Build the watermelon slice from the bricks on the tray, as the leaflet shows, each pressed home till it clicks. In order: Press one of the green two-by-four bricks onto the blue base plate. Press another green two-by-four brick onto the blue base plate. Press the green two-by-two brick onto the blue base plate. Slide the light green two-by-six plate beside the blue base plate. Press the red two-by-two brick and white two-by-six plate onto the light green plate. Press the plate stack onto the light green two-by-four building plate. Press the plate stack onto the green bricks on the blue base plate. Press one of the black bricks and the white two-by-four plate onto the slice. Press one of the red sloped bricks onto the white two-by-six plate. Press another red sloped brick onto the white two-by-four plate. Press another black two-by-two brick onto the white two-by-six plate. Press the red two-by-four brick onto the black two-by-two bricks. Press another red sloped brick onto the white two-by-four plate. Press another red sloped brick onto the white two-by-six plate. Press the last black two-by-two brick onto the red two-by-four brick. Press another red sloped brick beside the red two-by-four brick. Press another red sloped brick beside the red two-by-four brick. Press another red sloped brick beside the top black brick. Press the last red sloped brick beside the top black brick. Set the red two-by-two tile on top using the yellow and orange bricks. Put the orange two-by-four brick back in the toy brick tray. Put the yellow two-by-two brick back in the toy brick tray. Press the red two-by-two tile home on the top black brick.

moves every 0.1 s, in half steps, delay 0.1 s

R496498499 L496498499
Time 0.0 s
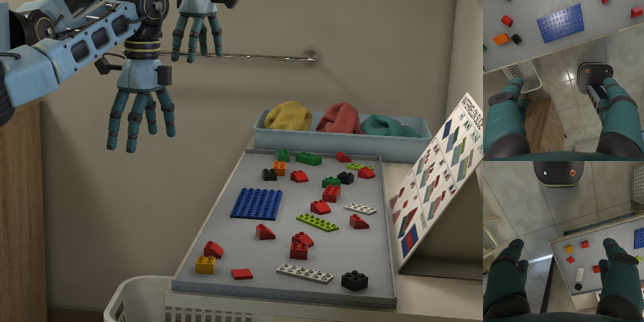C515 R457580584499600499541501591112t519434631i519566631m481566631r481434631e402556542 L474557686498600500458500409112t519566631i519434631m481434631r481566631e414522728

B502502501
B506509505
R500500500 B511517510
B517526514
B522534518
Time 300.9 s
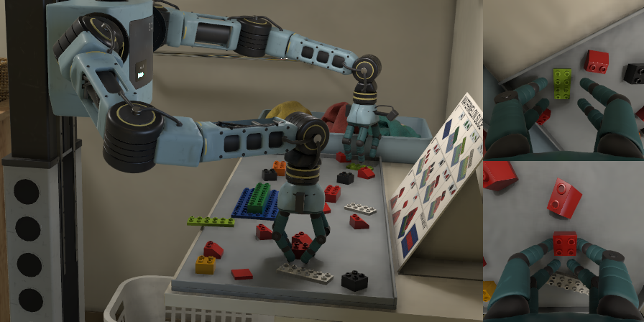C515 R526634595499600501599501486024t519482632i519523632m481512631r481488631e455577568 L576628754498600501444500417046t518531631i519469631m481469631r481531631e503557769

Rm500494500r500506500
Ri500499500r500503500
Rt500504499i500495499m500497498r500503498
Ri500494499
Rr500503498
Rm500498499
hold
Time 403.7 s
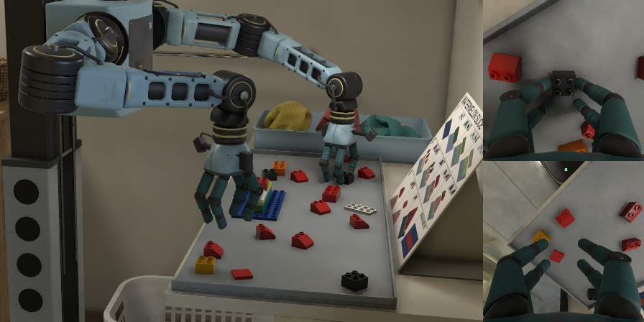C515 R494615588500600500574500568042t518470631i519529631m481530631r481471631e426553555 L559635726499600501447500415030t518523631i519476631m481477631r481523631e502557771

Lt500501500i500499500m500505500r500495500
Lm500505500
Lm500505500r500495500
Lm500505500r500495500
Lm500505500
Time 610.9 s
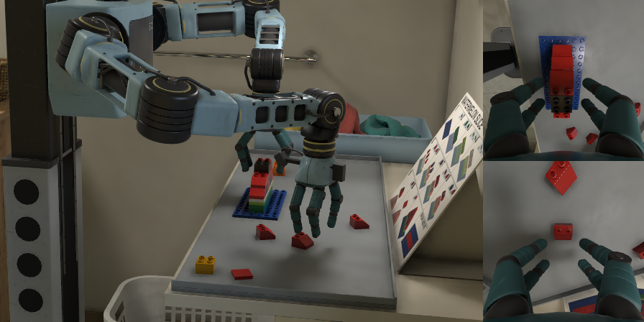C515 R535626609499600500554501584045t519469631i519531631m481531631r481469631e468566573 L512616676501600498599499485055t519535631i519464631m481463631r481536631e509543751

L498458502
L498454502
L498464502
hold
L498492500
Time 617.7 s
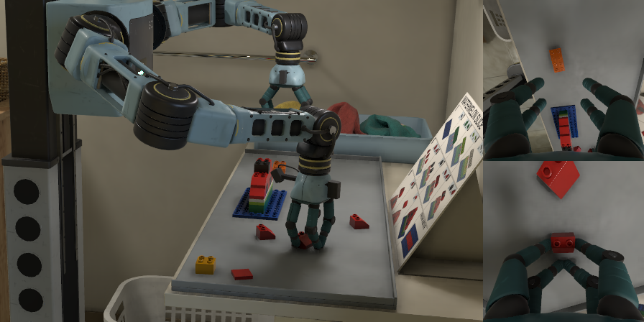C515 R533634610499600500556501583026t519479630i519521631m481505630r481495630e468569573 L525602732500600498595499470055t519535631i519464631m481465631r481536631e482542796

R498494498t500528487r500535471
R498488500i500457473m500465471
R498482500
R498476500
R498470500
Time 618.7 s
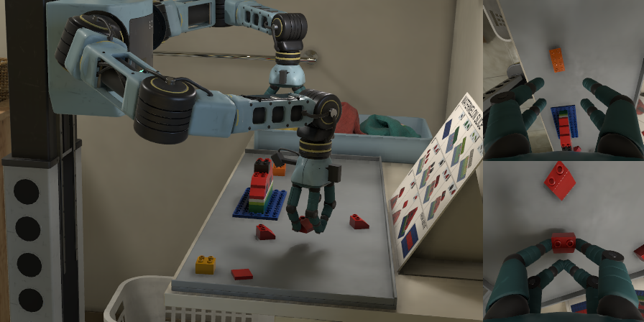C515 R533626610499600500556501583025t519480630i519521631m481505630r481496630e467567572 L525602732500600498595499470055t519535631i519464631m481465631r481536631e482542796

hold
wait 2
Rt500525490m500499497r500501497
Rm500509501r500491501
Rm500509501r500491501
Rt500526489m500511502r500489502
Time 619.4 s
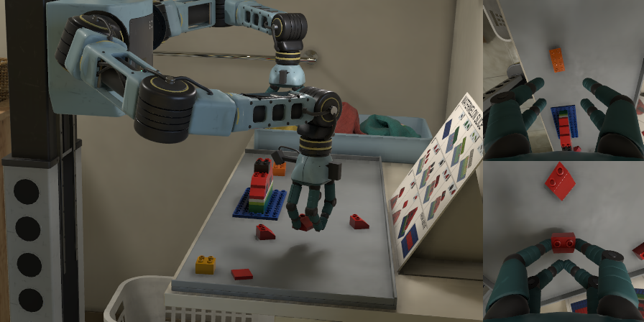C515 R533625610499600500556501583025t519479630i519520631m481507629r481493629e467566572 L525602732500600498595499470055t519535631i519464631m481465631r481536631e482542796

Rm500511501r500489501
Rt500527489m500511501r500489501
Rm500511501r500489501
hold
hold
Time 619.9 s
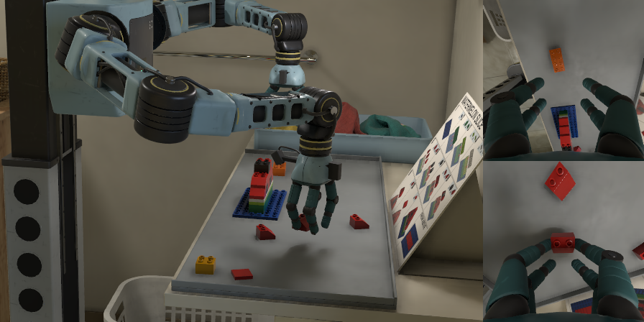C515 R533625610499600500556501583025t519479630i519520631m481522632r481478631e467566572 L525602732500600498595499470055t519535631i519464631m481465631r481536631e482542796

hold
hold
R495486507500506500500
R490472517500512500500
R482452533502520500500
R476440544502528500500 L496498501
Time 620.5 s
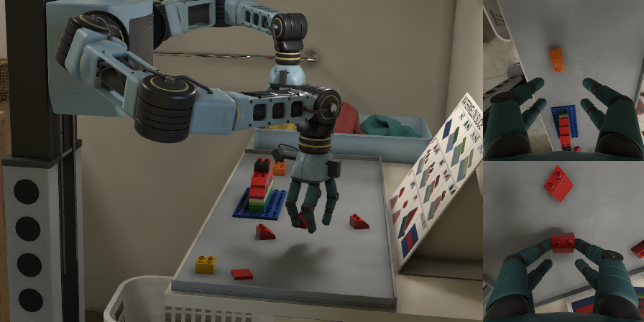C515 R533623611499600500558501581025t519479631i519520631m481526632r481474632e468566572 L525602732500600498595499470055t519535631i519464631m481465631r481536631e482542796

R471440552502536498500
R467448559500540500500
R466458565500544500500
R465466569502546500500
R463472571502546500500
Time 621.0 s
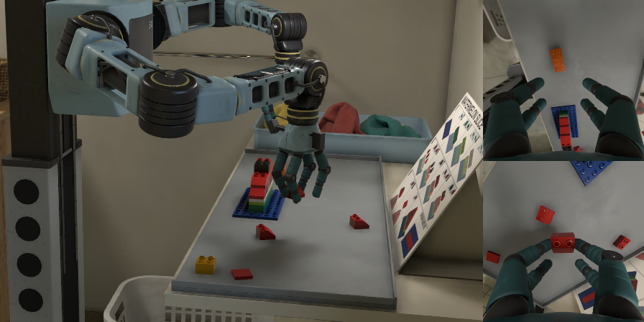C515 R527612622500600500577500564025t519479631i519520631m481527632r481474632e469564573 L525602733500600498595499470055t519535631i519464631m481465631r481536631e482542796

R463474569502546500500e523498519
R463478569502546500500 Le503494496
R463482569502546500500
R463490571502546500500
R461496570502546500500
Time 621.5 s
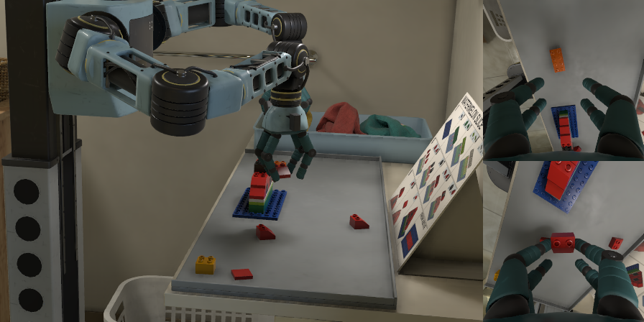C515 R520607637501600501594499535025t519479631i519520631m481527632r481474632e473564577 L525602733500600498595499470055t519535631i519464631m481465631r481536631e482542796

R461500572502546500500
R463502571502546500500
R463506571502546500500
R466512567502544500500
R471520554502536500500
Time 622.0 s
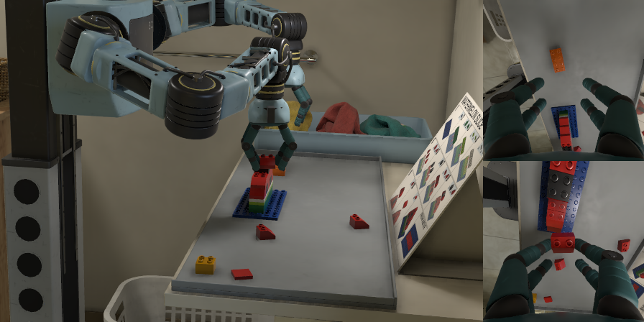C515 R512607652502600501600498502025t519479631i519520631m481527632r481474632e479567584 L525602733500600498595499470055t519535631i519464631m481465631r481536631e482542796

R479526537502528500500
R486520520
hold
R496502501500502500500
hold
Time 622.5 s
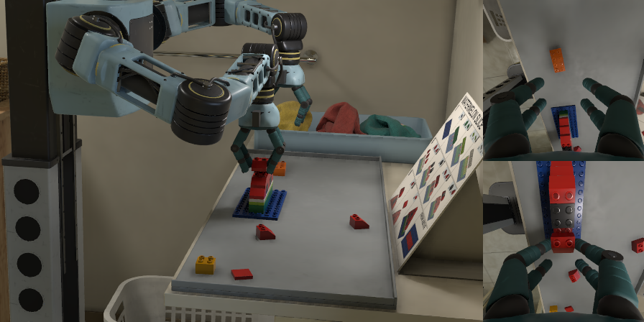C515 R508611660502600501599498484025t519479631i519520631m481527632r481474632e481571589 L525602733500600498595499470055t519535631i519464631m481465631r481536631e482542796

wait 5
R498500498
hold
hold
R498504500
R500506502
R501508504
R501508504
R499508504
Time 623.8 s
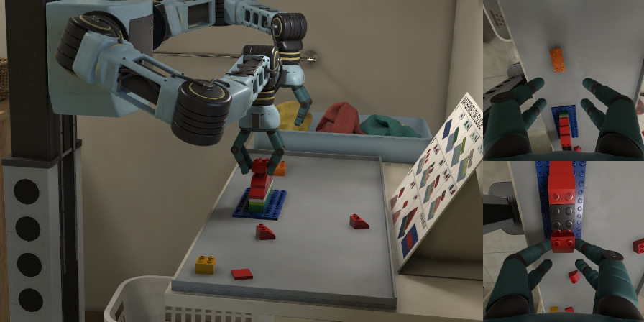C515 R509612660502600501599498483025t519479631i519520631m481527632r481474632e481571590 L525602733500600498595499470055t519535631i519464631m481465631r481536631e482542796

R499506504
hold
R498502500
hold
hold
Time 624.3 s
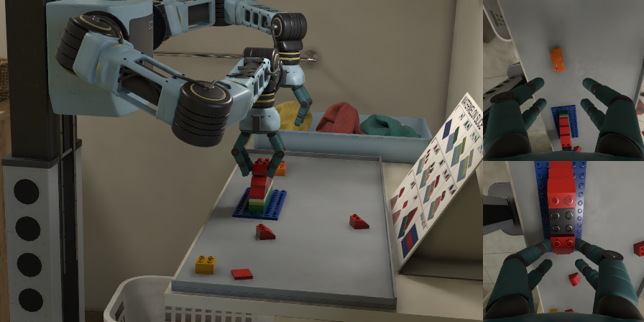C515 R509614661502600501599498483025t519479631i519520631m481527632r481474632e481572590 L525602733500600498595499470055t519535631i519464631m481465631r481536631e482542796

R498500500
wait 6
R498498498
R498496500502498500500
hold
hold
R498500498
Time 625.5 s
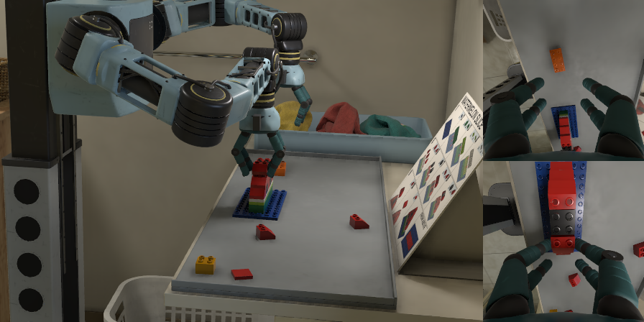C515 R509614662502600501599498484025t519479631i519520631m481527632r481474632e482572590 L525602733500600498595499470055t519535631i519464631m481465631r481536631e482542796

hold
R498502498
hold
R498504500
hold
R498504500
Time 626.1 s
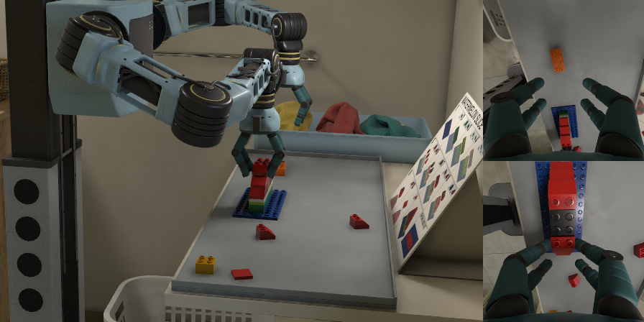C515 R509614662502600502599498484025t519479631i519520631m481527632r481474632e481572590 L525602733500600498595499470055t519535631i519464631m481465631r481536631e482542796

R498504498
R498504498
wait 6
R498506498
R498508498
R498512498
R498514498
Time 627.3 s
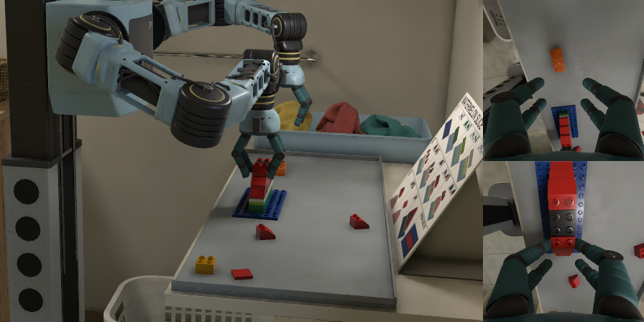C515 R509615662502600502599498484024t519479631i519520631m481527632r481474632e481572590 L525602733500600498595499470055t519535631i519464631m481465631r481536631e482542796

R498516498
R498516498
R498516498
R498518498
hold
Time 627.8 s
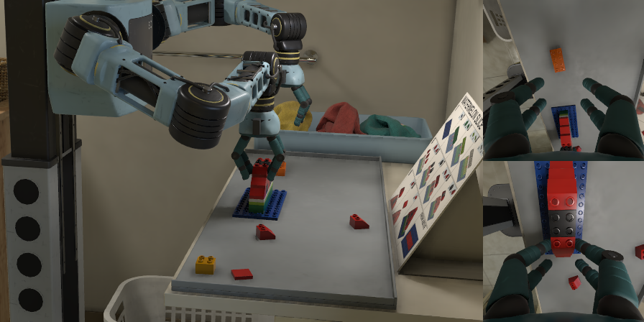C515 R509616662502600503599498484024t519479631i519520631m481527632r481474632e481573590 L525602733500600498595499470055t519535631i519464631m481465631r481536631e482542796

R498518498
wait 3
R498512498t500514496i500476490m500505500r500495500
R498506498t500501500i500501500m500501500r500501500
R498502498t500498500i500502500m500502500r500498500
R498500498t500496500i500504500m500503500r500497500
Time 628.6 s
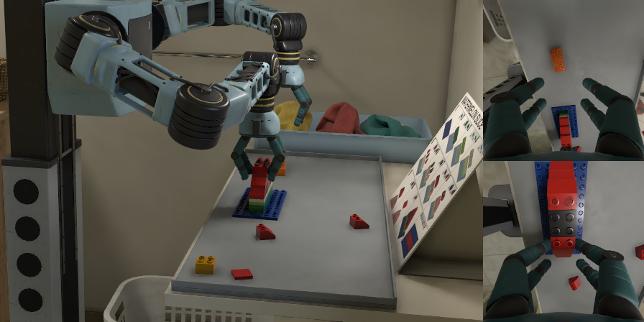C515 R509616662502600503599498484026t519479631i519521631m481529632r481472632e481573590 L525602733500600498595499470055t519535631i519464631m481465631r481536631e482542796

R498496498t500491500i500510500m500506500r500493500
R496494501t500490500i500511500m500504499r500496499
R496494501t500493500i500508500m500501499
R498494498t500498500i500503500
R498484498
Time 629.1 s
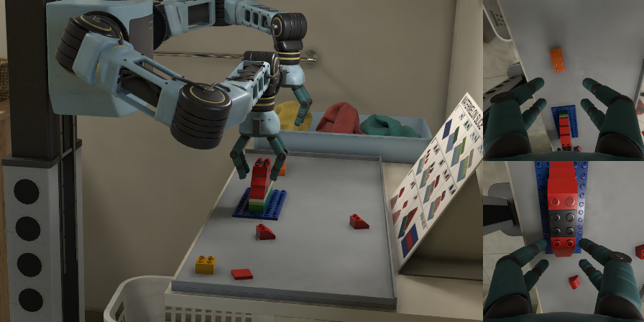C515 R509615662502600502599498484047t519468631i519531631m481533631r481468631e481573590 L525602733500600498595499470055t519535631i519464631m481465631r481536631e482542796

R498472498e508484499
R498460498
R498454498
R500464500
hold
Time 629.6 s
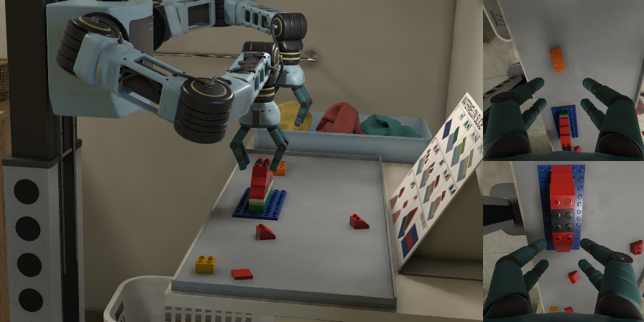C515 R509610661502600502599498484047t519469631i519532631m481532631r481468631e482570590 L525602733500600498595499470055t519535631i519464631m481465631r481536631e482542796

hold
R498498498
hold
hold
R499498492500494500500r500501500
R500498486500484500500
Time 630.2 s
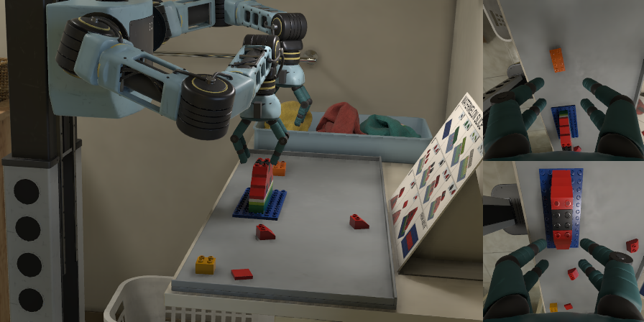C515 R509607662502600502599498484047t519469631i519532631m481532631r481468631e483569591 L525602733500600498595499470055t519535631i519464631m481465631r481536631e482542796

R503496477500472500500
R504496469500462500500
R505496465500454500500
R505498463500452500500
R505498465498452500500
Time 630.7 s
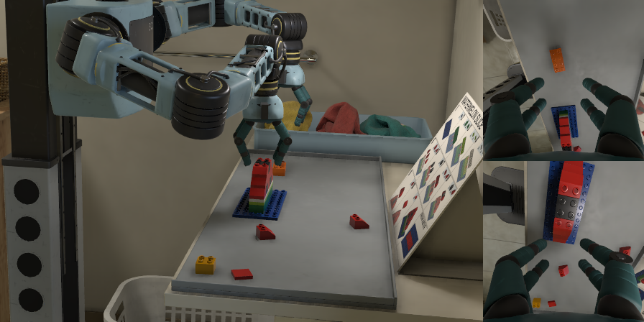C515 R510607656501600502600499508047t519469631i519532631m481532631r481469631e481568587 L525602733500600498595499470055t519535631i519464631m481465631r481536631e482542796

R506500467498452500500
R506502467498452500500
R506504469500452500500
R506506469500452500500
R506506469500452500500
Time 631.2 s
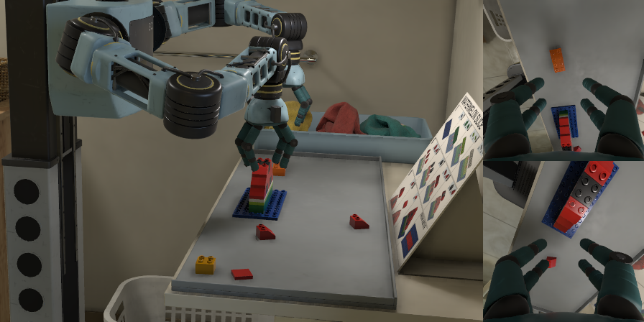C515 R512607649500600502591499542047t519469631i519532631m481532631r481469631e478566582 L525602733500600498595499470055t519535631i519464631m481465631r481536631e482542796

R504506469498452500500
R504506469498452498500e485488482
R504506469498452498500
R506506469500452500500
R504508467500452500500
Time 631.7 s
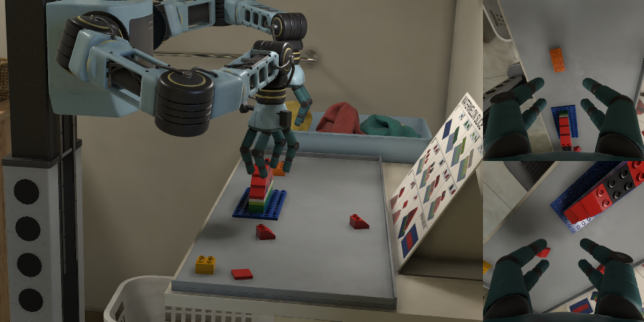C515 R514608643500600501570499571047t519469631i519532631m481532631r481469631e475565578 L525602733500600498595499470055t519535631i519464631m481465631r481536631e482542796

R506510469500452500500
R504514469498452500500
R506518469498452500500
R506522469498452500500
R506528469500452500500
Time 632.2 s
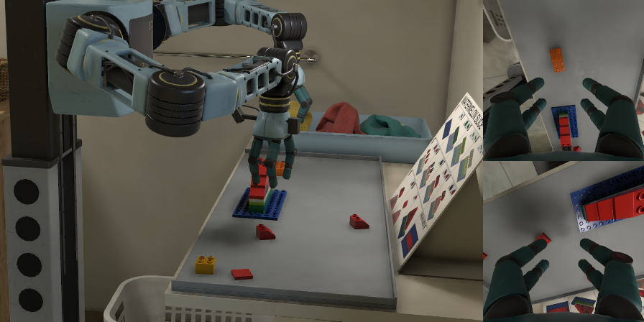C515 R515611636499600501542500591047t519469631i519532631m481532631r481469631e471564575 L525602733500600498595499470055t519535631i519464631m481465631r481536631e482542796

R506530469500452498500
R504532467500452498500
R504532467498452500500
R504530467498452500500
R506532467498452500500
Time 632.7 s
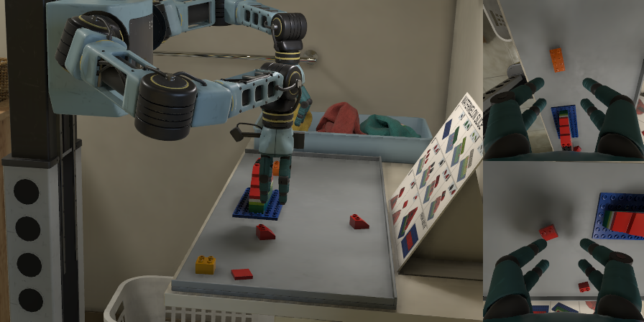C515 R517618630499600500508500600047t519469631i519532631m481532631r481469631e468565572 L525602733500600498595499470055t519535631i519464631m481465631r481536631e482542796

R506536469500452498500
R504536471500460498500
R503532477500468500500
R502520486
R501510492
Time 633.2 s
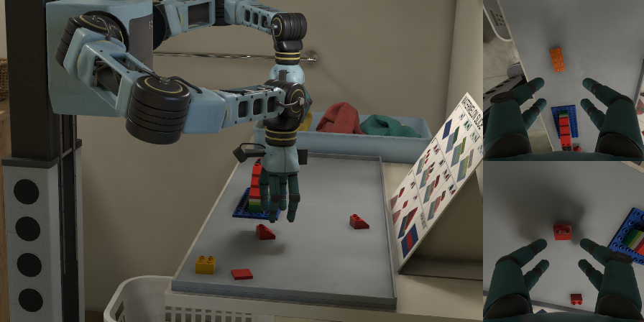C515 R519625624499600500478500598047t519469631i519532631m481532631r481469631e465566570 L525602732500600498595499470055t519535631i519464631m481465631r481536631e482542796

hold
R498500498500498498500
hold
hold
hold
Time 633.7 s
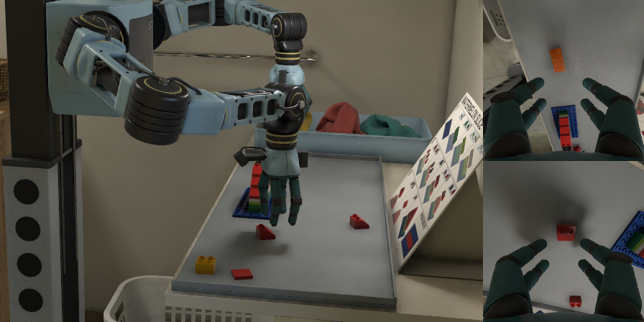C515 R519626623500600500475500597047t519469631i519532631m481532631r481469631e464566570 L525602733500600498595499470055t519535631i519464631m481465631r481536631e482542796

R496504501500502500500
R494510503
R490518503
R490526503500502500500
R492530501
R494532501
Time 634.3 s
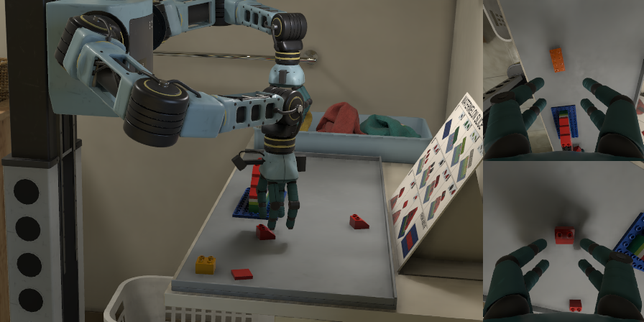C515 R518629624500600500476500597047t519469631i519532631m481532631r481469631e464568570 L525602733500600498595499470055t519535631i519464631m481465631r481536631e482542796

R494528501
R496522501
hold
hold
hold
